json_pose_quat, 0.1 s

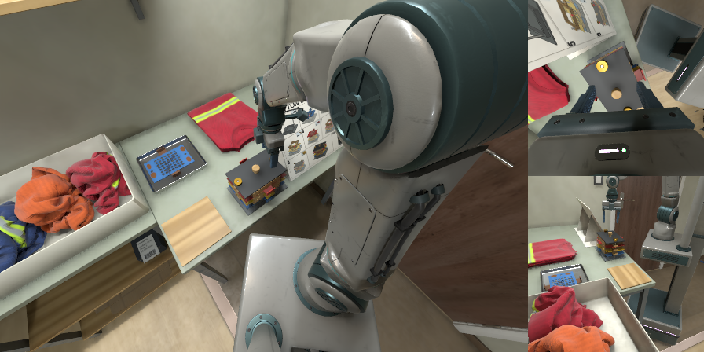R 394 179 207, 0 0 -100, -92 -38 -1, 75. Base. Head 6 57. Camera -7 157 703, 54 5 -84, 10 -100 0
{"arm": {"position": [0.394, 0.179, 0.207], "rotation": [0.002, -0.831, 0.556, -0.001], "gripper": 0.075}, "base": [0.000, 0.000, 0.000], "head": [0.099, 1.000]}

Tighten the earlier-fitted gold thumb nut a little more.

{"arm": {"position": [0.364, 0.191, 0.224], "rotation": [-0.001, -0.870, 0.492, 0.002], "gripper": 0.093}}
